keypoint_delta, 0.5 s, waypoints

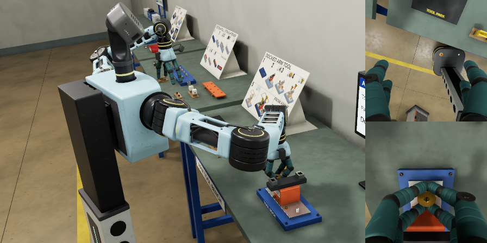R 225 734 1143, -1 100 0, 97 1 24, 0, tips 20 -4 129, 19 9 129, -19 8 129, -19 -7 130. L -122 526 1702, 0 100 0, 52 0 -85, 112, tips 19 66 131, 19 -66 131, -19 -66 131, -19 66 131. Base. Camera 807, -5 40 92, 99 12 0

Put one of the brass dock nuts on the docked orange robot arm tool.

R499509498501501501501501501t499507497i500489494m500489494r500513493 L499500500 B500500500
